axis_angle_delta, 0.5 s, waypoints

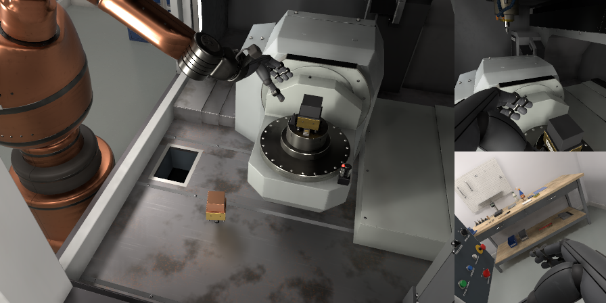R 492 -14 481, 45 85 -29, 84 -51 -18, 81, tips 13 -10 103, 18 89 104, 3 90 105, -11 90 102. L 116 833 398, -1 77 -64, 100 0 -1, 75, tips 13 5 104, 18 -83 106, 3 -83 105, -10 -84 102. Camera 862 915 917, -69 -20 -70, -27 96 0

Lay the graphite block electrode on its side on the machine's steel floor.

right position: 0.0 0.0 0.0
left position: -1.1 6.3 -5.1; rotation: -0.12 0.12 0.99 0.7; index: 0.0 -0.1 0.0; ring: 0.0 0.0 0.0
